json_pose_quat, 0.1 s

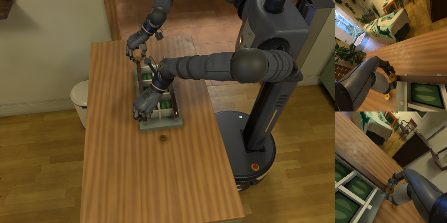R 586 -52 91, 0 0 -100, 98 19 0, 17, tips 16 29 124, 24 60 125, 6 63 126, -10 42 56, -22 42 51. L 559 277 91, 0 -1 -100, -83 -56 0, 19, tips 15 -29 124, 24 -64 125, 6 -63 125, -10 -43 56, -22 -42 51. Base. Camera 512 916 930, -4 -61 -79, -100 7 0
{"right": {"position": [0.586, -0.052, 0.091], "rotation": [0.002, 0.638, 0.770, -0.001], "gripper": 0.017, "thumb": [0.016, 0.029, 0.124], "index": [0.024, 0.060, 0.125], "middle": [0.006, 0.063, 0.126], "ring": [-0.010, 0.042, 0.056], "little": [-0.022, 0.042, 0.051]}, "left": {"position": [0.559, 0.277, 0.091], "rotation": [0.003, 0.884, -0.468, 0.003], "gripper": 0.019, "thumb": [0.015, -0.029, 0.124], "index": [0.024, -0.064, 0.125], "middle": [0.006, -0.063, 0.125], "ring": [-0.010, -0.043, 0.056], "little": [-0.022, -0.042, 0.051]}, "base": [0.000, 0.000, 0.000]}

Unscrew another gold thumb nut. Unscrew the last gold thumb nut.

{"right": {"position": [0.587, -0.055, 0.091], "rotation": [-0.001, 0.487, 0.873, -0.003], "gripper": 0.002, "thumb": [0.012, 0.042, 0.120], "index": [0.023, 0.054, 0.123], "middle": [0.006, 0.055, 0.123], "ring": [-0.011, 0.042, 0.057], "little": [-0.021, 0.041, 0.052]}, "left": {"rotation": [0.001, 0.957, -0.291, -0.003], "gripper": 0.004, "thumb": [0.015, -0.041, 0.121], "index": [0.022, -0.057, 0.123], "middle": [0.006, -0.058, 0.123], "ring": [-0.011, -0.043, 0.056]}}
